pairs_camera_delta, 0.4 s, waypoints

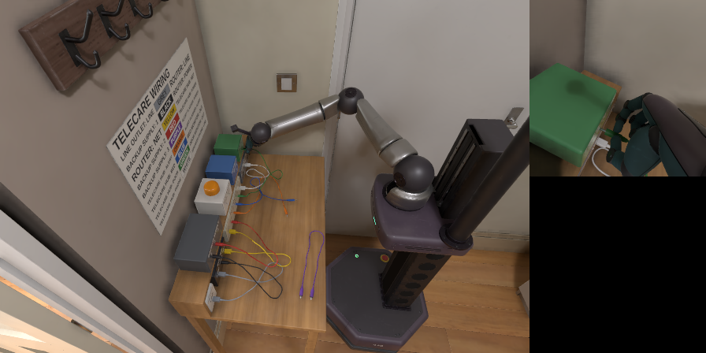R -77 -121 1338, -28 63 72, 8 -73 68, 0, tips 19 35 107, 21 54 109, 6 45 63, -10 43 56, -22 41 51. Base. Camera 1845, -6 -68 -73

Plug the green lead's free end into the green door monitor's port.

position x=-1 y=+1 z=-1 rotation rx=+0.0 ry=-0.1 rz=+0.0 grip=+1 thumb thumb_x=+2 thumb_y=+10 thumb_z=-5 index index_x=+0 index_y=-10 index_z=-7 middle middle_x=+0 middle_y=+0 middle_z=+0 ring ring_x=+0 ring_y=+0 ring_z=+0 little little_x=+0 little_y=+0 little_z=+0 | base forward=+0 left=+0 turn_left=+0.0
